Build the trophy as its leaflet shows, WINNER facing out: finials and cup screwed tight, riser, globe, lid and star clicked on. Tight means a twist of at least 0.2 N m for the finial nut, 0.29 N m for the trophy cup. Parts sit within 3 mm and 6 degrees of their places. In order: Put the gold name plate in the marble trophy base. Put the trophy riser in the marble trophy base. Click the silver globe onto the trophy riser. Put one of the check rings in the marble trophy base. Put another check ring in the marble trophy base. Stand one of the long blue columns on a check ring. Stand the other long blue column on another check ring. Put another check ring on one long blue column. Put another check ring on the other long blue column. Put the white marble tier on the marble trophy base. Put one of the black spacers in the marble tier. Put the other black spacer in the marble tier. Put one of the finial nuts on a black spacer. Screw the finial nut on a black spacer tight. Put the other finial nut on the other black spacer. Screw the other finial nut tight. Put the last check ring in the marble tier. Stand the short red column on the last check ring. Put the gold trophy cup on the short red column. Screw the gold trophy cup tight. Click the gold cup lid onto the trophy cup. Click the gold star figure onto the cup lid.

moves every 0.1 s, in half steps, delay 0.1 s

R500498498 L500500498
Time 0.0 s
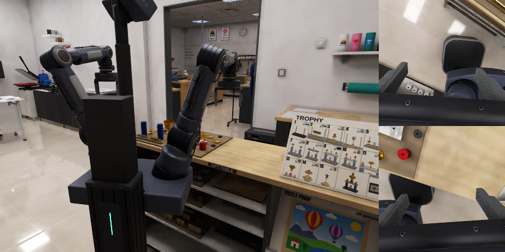C515 R549552545500600500599500483110e520493472 L386543569500600500599500483110e363494495

R500494498 L500494498
R498482498e500482500 L500482498e500482500
R498466498e500464500 L498464498e500464500
R498450498e500454500 L498450498e500454500
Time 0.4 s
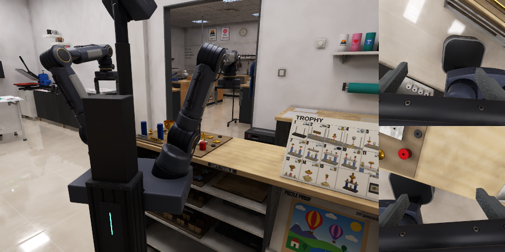C515 R549549545500600500599500483110e520492472 L386540569500600500599500483110e363493495

R500444498e500456500 L498444498e500456502
R500448498e500458500 L500448498e500458502
R500458498e500458500 L500458498e500458500
R498456498e500456500 L500458498e500456500
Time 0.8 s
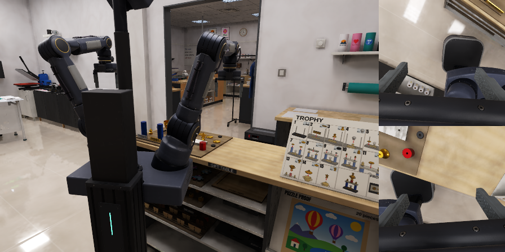C515 R549539545500600500599500483110e520483472 L386530569500600500599500483110e363484495

R498456498e500456500 L498458498e500456500
R498462498e500456500 L498462498e500456498
R500474498e500462500 L498474498e500462498
L500488498
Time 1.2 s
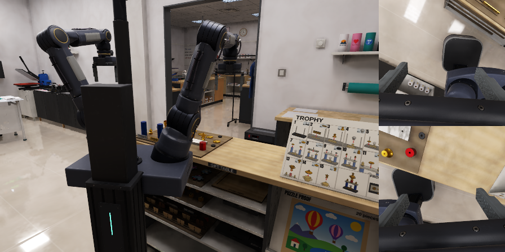C515 R549531545500600500599500483110e520474472 L386522569500600500599500483110e363475495

hold
hold
hold
hold
B501500503
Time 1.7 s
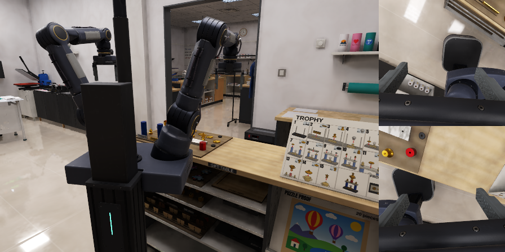C515 R549530545500600500599500483110e520472472 L386521569500600500599500483110e363473495

B506502513
B514504529
B521506546
B527508560
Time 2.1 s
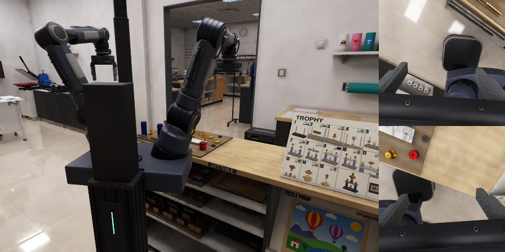C515 R546530550500600500599500487110e519472478 L383521569500600500599500487110e362473495

B531509568
B531510568
B530509566
B525508556
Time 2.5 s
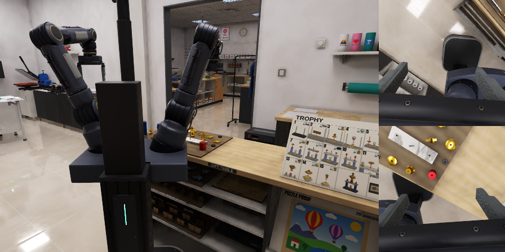C515 R528530582500600500600500505110e516472505 L364521570500600500600500505110e358473492

B519506543
B512504527
hold
hold
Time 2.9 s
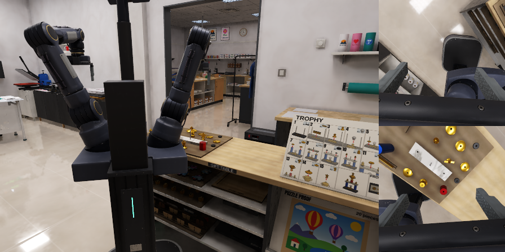C515 R512530601500600500598500518110e510472522 L351521568500600500598500518110e355473490

R502500498
hold
hold
hold
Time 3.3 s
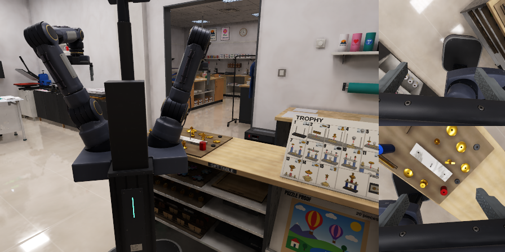C515 R512530601500600500598500518110e510472523 L351521567500600500598500518110e355473490

hold
hold
B501501498
B501503495
B501504494
